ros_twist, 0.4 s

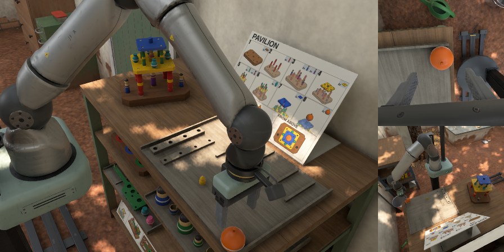R 336 -428 980, 0 1 -100, -100 -2 0, 76. Base. Camera -2 -743 1533, 46 67 -59, 83 -56 0

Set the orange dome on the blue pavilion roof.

twist: {linear: {x: -0.002, y: -0.003, z: -0.081}, angular: {x: 0.01, y: 0.01, z: -0.03}}
gripper: {position: 0.076}
cmd_vel: {linear: {x: 0.000, y: 0.000}, angular: {z: 0.000}}
